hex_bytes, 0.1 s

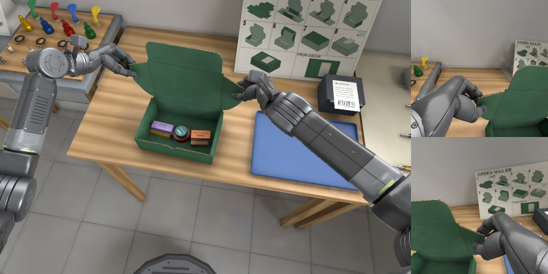R 80 555 428, -63 72 30, 43 0 90, 10, tips 15 33 124, 21 57 125, 4 58 125, -12 56 122, -28 60 110. L -219 555 511, 69 72 -3, -4 0 -100, 6, tips 15 -35 124, 21 -54 126, 4 -56 125, -13 -55 122, -28 -57 109. Base. Camera 1528, -1 89 46, 100 1 0

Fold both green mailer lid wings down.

800800800800800800FBC8018108008007EE8018007EC8008007F48098007E9800800800800800800800FFF8017F3800800800800800813800800800800800800800800800800
